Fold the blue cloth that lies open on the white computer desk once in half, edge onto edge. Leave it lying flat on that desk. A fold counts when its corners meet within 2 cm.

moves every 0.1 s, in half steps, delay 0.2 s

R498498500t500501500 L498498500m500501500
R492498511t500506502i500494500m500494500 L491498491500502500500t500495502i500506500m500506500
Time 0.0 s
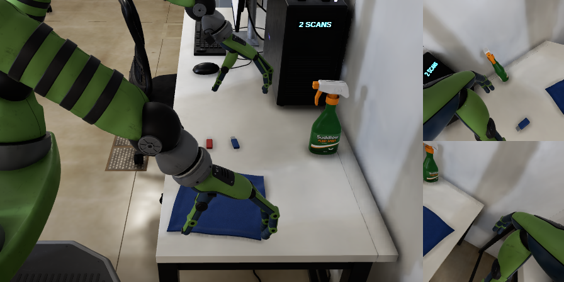C536 R510639381500600500600500501118t515472641i523610644m506610644e404534378 L524642512500600500400500499118t515527641i523390644m506390644e415540514

R486498528t500511502i500488500m500488500 L480498473500506500500t500489502i500512500m500512500
R475500551500498502500t500511504i500488500m500488500 L464500453500510502500t500489501i500512500m500512500
R466504570t500511501i500488500m500488500 L451502435500512502500t500492503i500512500m500512500
R458510587500496502500t500509499i500488500m500488500 L440508421500516502500t500489500i500512500m500512500
R454516597500496502500t500505498i500488500m500488500 L434514412502518502500t500486501i500512500m500512500
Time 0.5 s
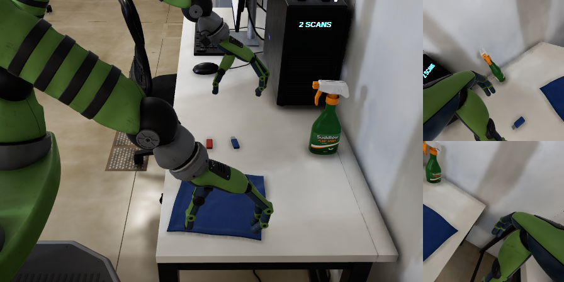C536 R508639385499600500600501501099t515484645i523597644m506598644e402533380 L521642507499600500400499502099t515516643i523403644m506403644e413539513

R452522600499496504500t500505500i500488500m500488500 L430522407501518504500i500512500m500512500
R452530600t500506501i500489500m500489500 L430528407501518504500t500497500i500511500m500511500
R452540598499496504500i500495500m500495500 L432538408499518504500t500497497i500505500m500505500
R454550597t500507499i500497500m500496500 L434546412499518504500t500496498i500503500m500503500
R457562589502496502500t500507501 L439556417500516502500t500495500
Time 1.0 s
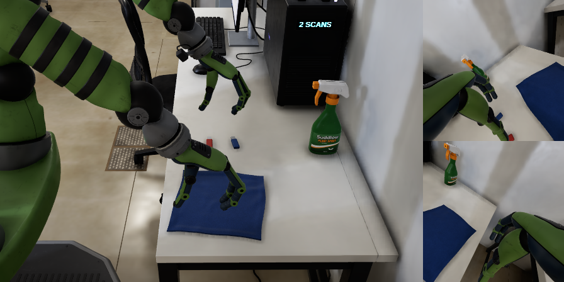C536 R500644404497600500600503504070t515493645i523578644m506579644e398533392 L508646490498600501401497514068t515505645i523422644m506422644e407536509

R461572579502498502500 L444564426500516502500t500495501
R467576566502498502500t500505501 L452570437500512502500t500495501
R472578555t500504501 L461572450500510502500t500498501i500502500m500501500
R478574543500498502500i500497500m500499500 L469568459500508502500t500494501i500505499m500503499
R483570532t500501500i500499500m500501500 L474564468500506502500t500499500i500501500m500501500
